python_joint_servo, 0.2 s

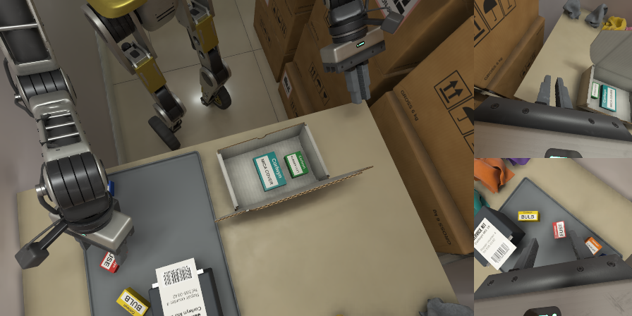R joints 20 23 5 99 -4 -104 52, 465 -446 119, 22 -44 -87, -90 -44 0, 61. L joints 30 26 -37 101 17 -63 29, 576 135 133, 75 -18 -64, -24 -97 0, 11. Torso joints 467. Base. Camera 607 -250 642, -20 19 -96, 67 74 1
right.servo_j([0.352, 0.398, 0.094, 1.728, -0.073, -1.819, 0.903])
right.gripper.move(0.061)
left.servo_j([0.524, 0.460, -0.650, 1.758, 0.298, -1.099, 0.501])
left.gripper.move(0.011)
torso.move(0.467)
base.move(0.000, 0.000, 0.000)

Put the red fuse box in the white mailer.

right.servo_j([0.370, 0.424, 0.128, 1.662, -0.082, -1.788, 0.912])
